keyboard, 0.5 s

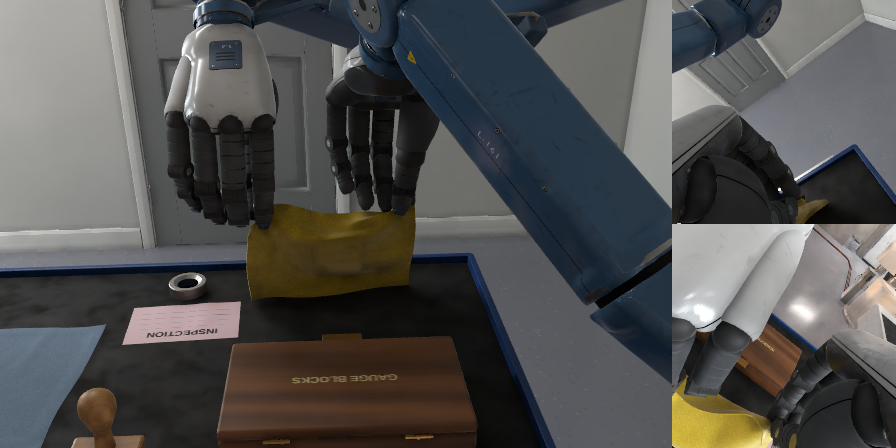R -97 320 721, 1 100 0, 8 -1 -100, 0, tips 21 66 172, 30 79 177, 6 76 176, -18 75 173, -39 77 155. L 66 321 738, -1 100 0, 6 0 -100, 0, tips 21 -64 173, 30 -80 178, 6 -76 176, -18 -75 173, -39 -78 155. Camera 453, -1 43 90, 100 2 0

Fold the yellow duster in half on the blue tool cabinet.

R> d3 f53 s53 L> d4 f53 s53
